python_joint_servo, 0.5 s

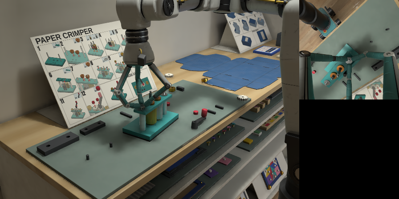R joints 96 14 -89 114 97 -89 79, 432 110 81, -9 2 -100, 92 37 -8, 14, tips 0 -12 167, 12 8 168, -13 8 167. Torso joints 303. Base. Camera -152 692 485, 63 -66 -40, -72 -69 -1
arm.servo_j([1.669, 0.238, -1.548, 1.990, 1.690, -1.552, 1.373])
arm.gripper.move(0.014)
arm.move_thumb(0.000, -0.012, 0.167)
arm.move_index(0.012, 0.008, 0.168)
arm.move_middle(-0.013, 0.008, 0.167)
torso.move(0.303)
base.move(0.000, 0.000, 0.000)

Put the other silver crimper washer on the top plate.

arm.servo_j([1.656, 0.237, -1.559, 1.985, 1.681, -1.548, 1.367])
arm.gripper.move(0.000)
arm.move_thumb(0.000, -0.008, 0.165)
arm.move_index(0.005, 0.005, 0.165)
arm.move_middle(-0.006, 0.006, 0.164)
